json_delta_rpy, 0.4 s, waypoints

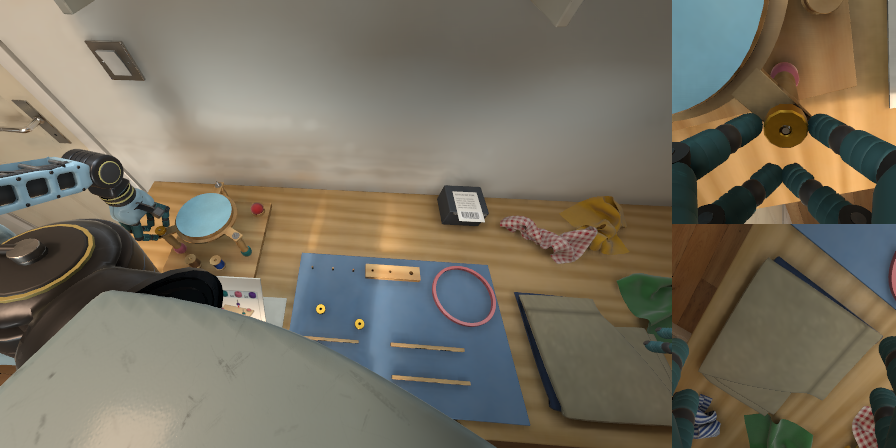R 378 -439 283, 0 0 -100, 50 87 0, 112, tips 19 -66 131, 19 66 131, -19 66 131, -19 -66 131. L 193 629 140, -2 9 -100, -98 -18 1, 26, tips 19 22 131, 19 -21 131, -19 -8 131, -19 6 132. Base. Head 29 57. Camera 112 34 713, 47 26 -84, 48 -88 0

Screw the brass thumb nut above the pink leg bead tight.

{"right": {"position": {"x": -0.5, "y": -0.3, "z": 0.0}, "rotation": {"roll": 0.1, "pitch": 0.0, "yaw": 0.1}, "index": {"index_x": 0.0, "index_y": -0.1, "index_z": 0.0}, "middle": {"middle_x": 0.0, "middle_y": -0.1, "middle_z": 0.0}, "ring": {"ring_x": 0.0, "ring_y": 0.1, "ring_z": 0.0}}, "left": {"position": {"x": -0.1, "y": 0.1, "z": 0.0}, "rotation": {"roll": -0.2, "pitch": -0.2, "yaw": -0.5}, "grip": 0.17, "thumb": {"thumb_x": 0.0, "thumb_y": -3.0, "thumb_z": -0.7}, "index": {"index_x": 0.0, "index_y": 4.6, "index_z": -0.2}, "middle": {"middle_x": 0.0, "middle_y": 4.8, "middle_z": -1.7}, "ring": {"ring_x": 0.0, "ring_y": -5.1, "ring_z": -2.4}}, "head": {"pan": 0.0, "tilt": -0.1}}
